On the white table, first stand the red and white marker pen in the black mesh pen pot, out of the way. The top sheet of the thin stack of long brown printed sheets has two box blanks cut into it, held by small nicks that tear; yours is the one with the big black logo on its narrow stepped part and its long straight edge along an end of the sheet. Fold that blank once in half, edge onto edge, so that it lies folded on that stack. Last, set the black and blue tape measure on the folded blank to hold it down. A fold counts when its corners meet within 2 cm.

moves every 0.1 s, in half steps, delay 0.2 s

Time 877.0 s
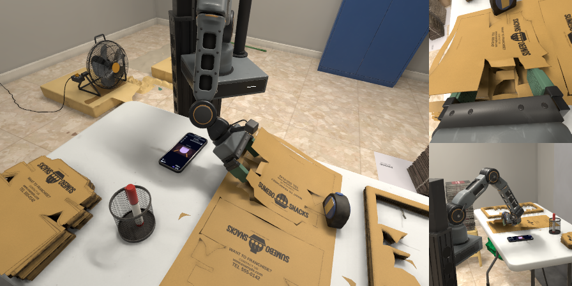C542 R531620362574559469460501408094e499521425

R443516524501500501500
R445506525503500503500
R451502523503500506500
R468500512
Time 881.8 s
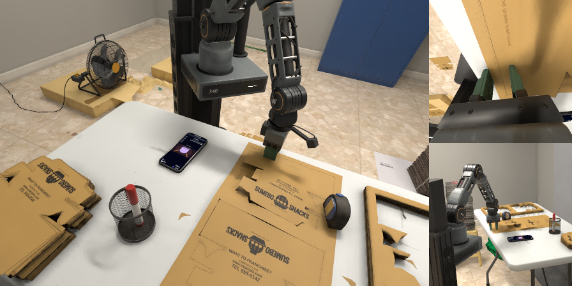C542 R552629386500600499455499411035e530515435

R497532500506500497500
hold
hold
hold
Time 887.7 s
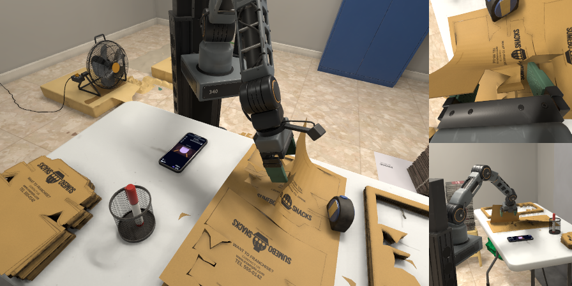C542 R550608352545587480456502410094e516516430

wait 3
R519496494505498509500
R536494486508498517500
R546496483510496523500
R543498482510496523500
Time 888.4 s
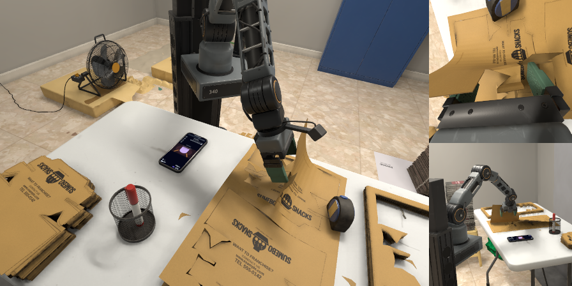C542 R552607351542589482457502410094e519518429

R542504484510496523500
R539510487510496523500
R535518488510498523500
R530528489509498522500
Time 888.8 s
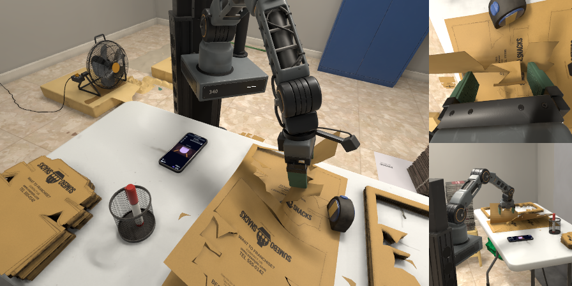C542 R561607347526596490459501409094e527526425

R522540491508496517500
R513546496505496512500
R506532500503498506500
hold
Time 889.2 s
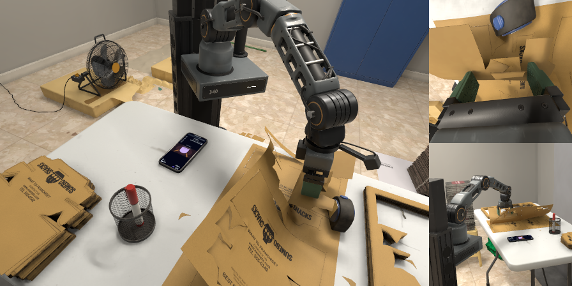C542 R567613345512599496461501408094e532539421

hold
hold
hold
hold
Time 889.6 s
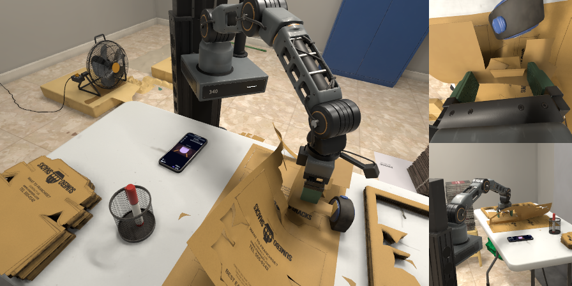C542 R567616345510599497462501408094e533540421

hold
hold
hold
hold
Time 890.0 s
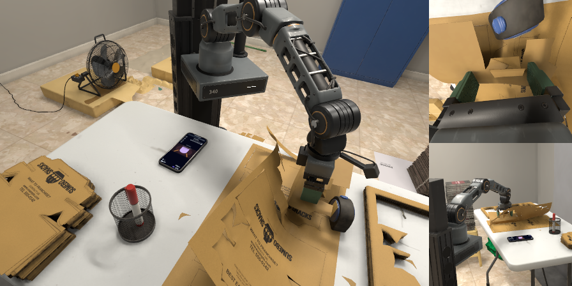C542 R567616345510599497462501408094e533540421

hold
hold
hold
hold
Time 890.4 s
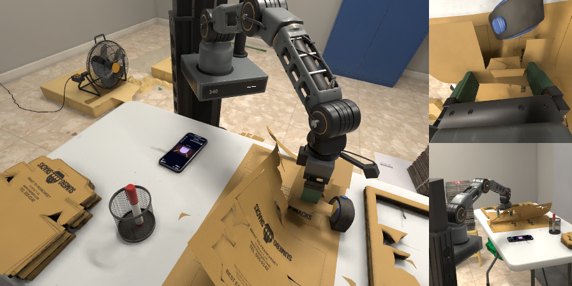C542 R567616345510599497462501408094e533540421

hold
R499514499501500501500
R496524498
R496530498503500503500
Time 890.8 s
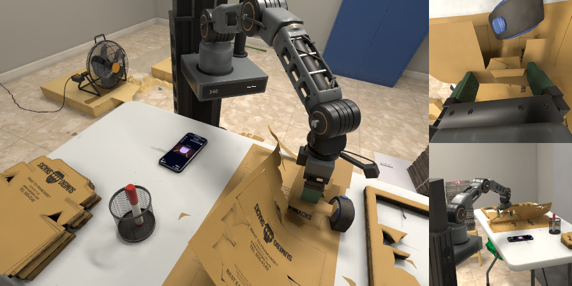C542 R567616345510599497462501408094e533540421

R496528498
R499528499501500501500
R499524499501502501500
R499516499
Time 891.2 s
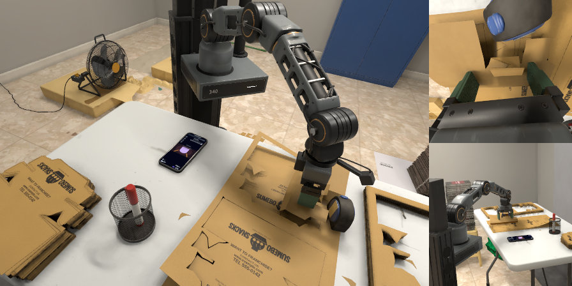C542 R566622345508600498461501408094e533545420

hold
hold
hold
hold
R500512500
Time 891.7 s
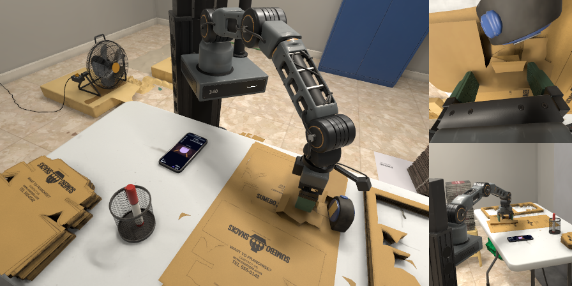C542 R566624344507600499460502408094e534546419

R499522501
R499528501
R500526500
hold
R500510500
